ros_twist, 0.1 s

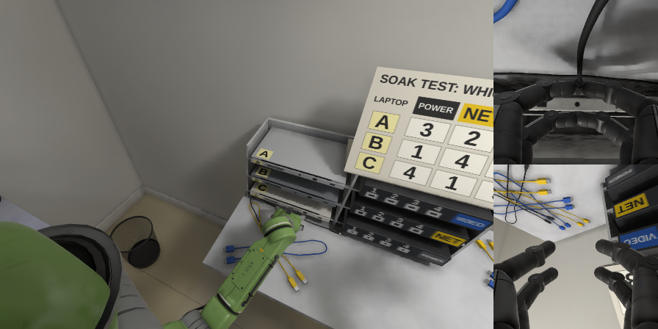R 513 -422 1106, 56 -37 -74, 55 83 0, 45, tips 18 -30 146, 18 31 146, -18 31 146, -18 -31 147. L 616 88 842, 76 0 -65, 0 100 0, 5, tips 18 13 131, 18 -8 130, -18 -4 128, -18 7 129. Base. Head 25 41. Camera 109 34 1523, 68 32 -66, 42 -91 0

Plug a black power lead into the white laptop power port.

right_twist: {linear: {x: 0.000, y: 0.000, z: 0.000}, angular: {x: 0.00, y: 0.00, z: 0.00}}
right_gripper: {position: 0.045}
right_thumb: {thumb_x: 0.000, thumb_y: 0.000, thumb_z: 0.000}
right_index: {index_x: 0.000, index_y: 0.000, index_z: 0.000}
right_middle: {middle_x: 0.000, middle_y: 0.000, middle_z: 0.000}
right_ring: {ring_x: 0.000, ring_y: 0.000, ring_z: 0.000}
left_twist: {linear: {x: 0.040, y: -0.005, z: 0.017}, angular: {x: 0.00, y: 0.00, z: 0.00}}
left_gripper: {position: 0.000}
left_thumb: {thumb_x: 0.000, thumb_y: 0.000, thumb_z: 0.000}
left_index: {index_x: 0.000, index_y: 0.000, index_z: 0.000}
left_middle: {middle_x: 0.000, middle_y: 0.000, middle_z: 0.000}
left_ring: {ring_x: 0.000, ring_y: 0.000, ring_z: 0.000}
cmd_vel: {linear: {x: 0.000, y: 0.000}, angular: {z: 0.00}}
head: {pan: 0.00, tilt: 0.00}
